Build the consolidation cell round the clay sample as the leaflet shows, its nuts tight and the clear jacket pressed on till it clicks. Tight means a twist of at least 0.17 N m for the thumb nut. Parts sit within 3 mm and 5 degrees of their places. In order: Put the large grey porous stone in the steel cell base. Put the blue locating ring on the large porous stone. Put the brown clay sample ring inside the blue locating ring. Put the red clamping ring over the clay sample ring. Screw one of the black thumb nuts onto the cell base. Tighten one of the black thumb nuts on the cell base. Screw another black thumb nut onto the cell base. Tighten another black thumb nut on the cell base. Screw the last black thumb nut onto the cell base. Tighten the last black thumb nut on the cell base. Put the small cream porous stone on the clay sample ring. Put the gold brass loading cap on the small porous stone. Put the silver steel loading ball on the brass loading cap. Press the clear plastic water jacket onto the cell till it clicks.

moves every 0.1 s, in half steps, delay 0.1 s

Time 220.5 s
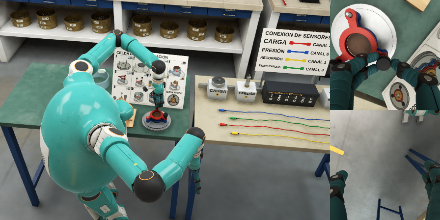C541 R539771460500600500458500591126t500425646i512574647m488574647e499703397 L503790596499600498463502593018t500518646i512482647m488482647e447720645

Lt500495499i500504499m500501500
Lt500491497i500506498m500502498
L500500500500506500500
L502500499500536500500m500503498
L502502499500570500500t500493498
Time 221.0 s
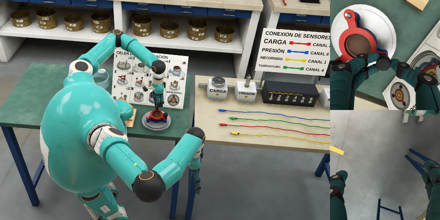C541 R538771460500600500458500591126t500425646i512574647m488574647e499703397 L503790596499600498468502595017t500517646i512482647m488483646e447720645

L502502499500584500500
L502502499500586500500
L502502499500588500500t500492497i500507498m500504499
L502502499500588500500t500491497m500505499
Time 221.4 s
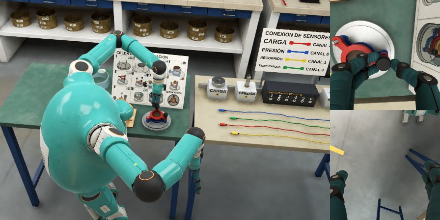C541 R539771460500600500458500591126t500425646i512574647m488574647e499703397 L504790596498600499530502595017t500517646i512482647m488483646e448721644

L502502499500588500500
L502502499500588500500i500508498
L501502497500586500500
L501500497500586500500m500505498
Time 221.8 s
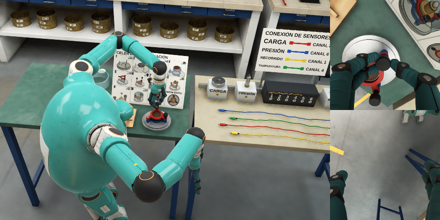C541 R539771460500600500458500591126t500425646i512574647m488574647e499703397 L504790596498600500582502557016t500516646i512482647m488483646e449722644

L499502498500588500500
L499502498500588500500
L500502500500588500500
L500502500500588500500
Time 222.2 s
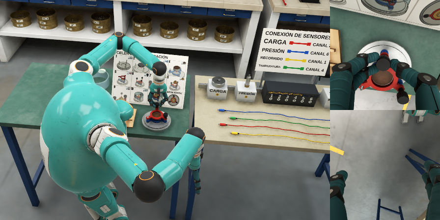C541 R539771460500600500458500591126t500425646i512574647m488574647e499703397 L504790595498600502600502495016t500516646i512482647m488483646e449723644

L500500500500586500500
L500500500500586500500
L500502500500588500500
L500500500499588498500
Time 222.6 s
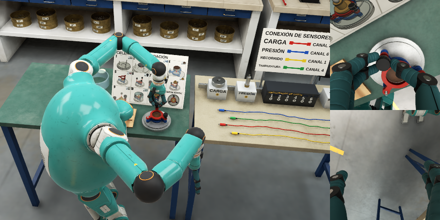C541 R538771460500600500458500591126t500425646i512574647m488574647e499703397 L504790595499600502576502435016t500516646i512482647m488483646e449724644

L500500500499586498500
L500502500500586500500
L500502500500588500500
L501502502500588500500
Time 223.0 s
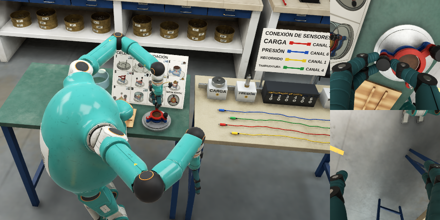C541 R538771460500600500458500591126t500425646i512574647m488574647e499703397 L503790595501600502520502402016t500516646i512482647m488483646e448724644

L501502502500588500500
L501500502499588498500
L501500502499588498500
L501502502500586500500
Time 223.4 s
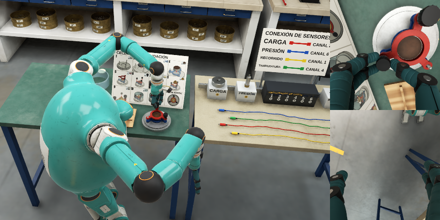C541 R538771460500600500458500591126t500425646i512574647m488574647e499703397 L503790595502600500456501410016t500516646i512483647m488483646e447725645

L501500502500586500500
L501500502500588500500
L503502501500588500500
L503502501500588500500
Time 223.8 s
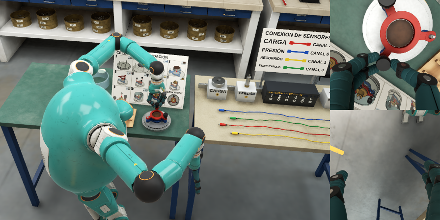C541 R538771460500600500458500591126t500425646i512574647m488574647e499703398 L502790595502600499410501456016t500516646i512483647m488483646e446725645

L503500501499588498500
L503500501499588498500
L503502501500586500500
L503502501500570500500
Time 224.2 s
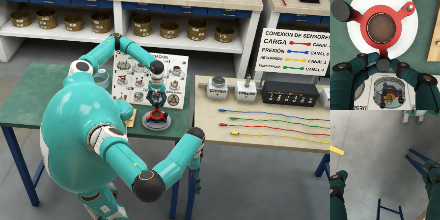C541 R538771460500600500458500591126t500425646i512574647m488574647e499703397 L502790596501600498402502521016t500516646i512483647m488483646e445726646

L502502499500536500500
L502502499500510500500
hold
hold
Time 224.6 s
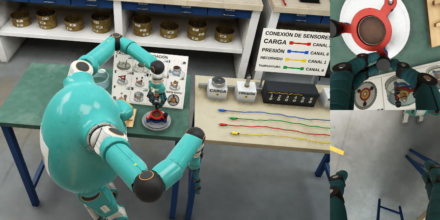C541 R538771460500600500458500591126t500425646i512574647m488574647e499703397 L502790596501600498410502544016t500516646i512483647m488483646e446726646

L500500500500500500500
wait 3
L501500497500456500500t500495498i500505498m500503499
L501500494500412500500t500499500i500501500m500501500
L502500496500396500500t500501500i500499500m500499500
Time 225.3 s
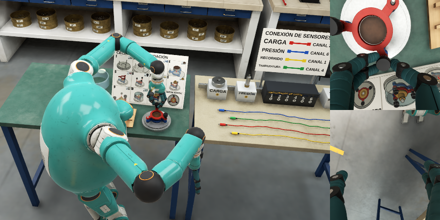C541 R538771460500600500458500591126t500425646i512574647m488574647e499703397 L502790596501600498405502532016t500516646i512483647m488483646e446726646

L502500496500396500500t500502500i500497500m500497500
L502502496500394500500t500503500i500495500m500496500
L501502497500394500500t500506499i500494500m500494500
L502500499500394500500t500508499i500494500m500494500e502494499
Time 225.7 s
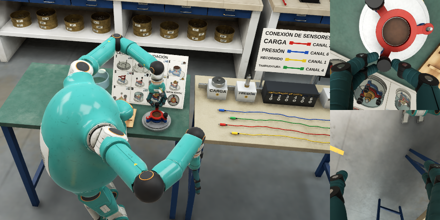C541 R539771460500600500458500591126t500425646i512574647m488574647e499703397 L503790595502600499411501455022t500520646i512481647m488481646e446727645

L502500499500396500500t500505499m500497500
L502500499500396500500i500498500
L502502499500394500500
L502500499500394500500m500499500
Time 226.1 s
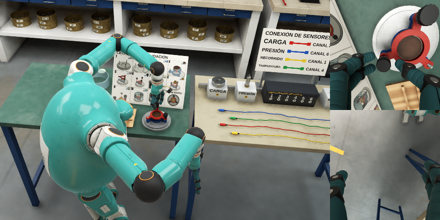C541 R538771460500600500458500591126t500425646i512574647m488574647e499703397 L503790595502600501469501405033t500526645i512475647m488476646e447727645

L502500499500396500500
L503500501500396500500
L504502502500394500500e506496498
L502502503500394500500
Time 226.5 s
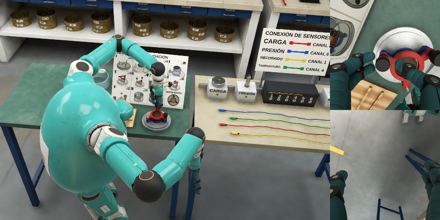C541 R539771460500600500458500591126t500425646i512574647m488574647e499703397 L504790595501600502545501411033t500526645i512475647m488475646e448728644

L501500502500396500500
L501498502500396500500
L500500500500396500500
L499500503501394502500
